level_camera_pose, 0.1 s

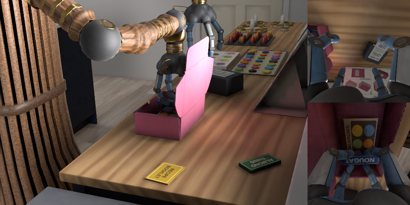R 55 536 1500, 0 100 0, -35 -1 94, 48, tips 0 -33 179, 35 0 178, -1 35 178, -37 1 178. L 166 406 1736, 0 100 0, -37 0 93, 152, tips 0 86 179, 87 0 178, 0 -86 179, -86 0 179. Base. Camera 1411, -2 34 94, 100 5 0
R514634625500600500465499594048t500500500i500500500m500500500r500500500 L541601684500600500463500593152t500500500i500500500m500500500r500500500 B500500500

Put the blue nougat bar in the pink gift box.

R513635625500600500465499594033t499508497i493507497m507490496r511493496 Lm499499500
